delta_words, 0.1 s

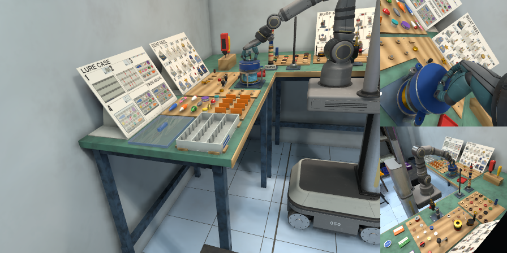R 267 303 1379, -6 100 6, -97 -7 23, 4, tips 16 26 91, 15 48 92, 5 38 53. Base. Camera 1223, -5 42 91, 99 11 0

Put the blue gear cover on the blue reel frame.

R right 1 down 1 tipaway 0 close 4t501507497i502493496m500500500 B500500500
